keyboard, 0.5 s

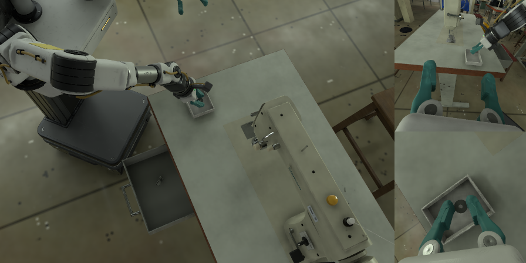R 64 1046 543, 54 84 1, 2 0 -100, 19. L 34 924 831, 37 21 -91, -93 13 -34, 72. Camera 1850, 5 93 38, 100 -5 0

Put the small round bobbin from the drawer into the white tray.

R> f19 z15
